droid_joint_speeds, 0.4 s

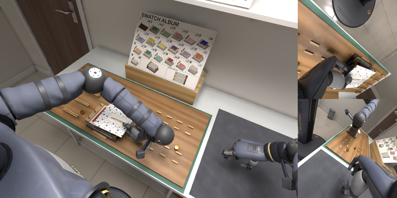R joints 69 74 -80 77 124 -79 -94, 465 -434 115, 0 0 -100, 0 100 0, 17, tips 17 24 107, 17 69 107, 6 43 74, -10 40 66, -21 39 60. L joints 80 -15 -114 76 80 -115 -6, 396 21 102, 17 98 -8, 0 8 100, 0, tips 15 -39 124, 23 -53 125, 6 -52 125, -10 -42 56, -22 -42 51. Torso joints 706. Base. Camera 92 -241 748, 58 29 -76, 48 -87 3

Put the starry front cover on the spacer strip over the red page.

[0.00, 0.00, 0.00, 0.00, 0.00, 0.00, 0.00, 0.82, 0.000, 0.000, 0.000, 0.000, 0.000, 0.000, 0.000, 0.000, 0.000, 0.000, 0.000, 0.000, 0.000, 0.000, 0.000, 0.02, 0.29, -0.06, 0.35, -0.04, 0.00, 0.02, 0.99, 0.000, 0.000, 0.000, 0.000, 0.000, 0.000, 0.000, 0.000, 0.000, 0.000, 0.000, 0.000, 0.000, 0.000, 0.000, 0.000, 0.000, 0.000, 0.000]
